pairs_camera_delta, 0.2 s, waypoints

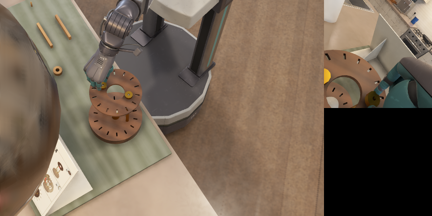R -198 -78 1783, -8 42 90, -55 74 -40, 4, tips 13 31 123, 15 64 122, 6 35 81, -8 30 75, -17 32 65. Base. Camera 2761, 8 -43 -90

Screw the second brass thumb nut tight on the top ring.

position x=+1 y=+0 z=+0 grip=+8 thumb thumb_x=+2 thumb_y=-6 thumb_z=+0 index index_x=+1 index_y=+5 index_z=+0 middle middle_x=+0 middle_y=+0 middle_z=+0 ring ring_x=+0 ring_y=+0 ring_z=+0 little little_x=+0 little_y=+0 little_z=+0 | base forward=+0 left=+0 turn_left=+0.0
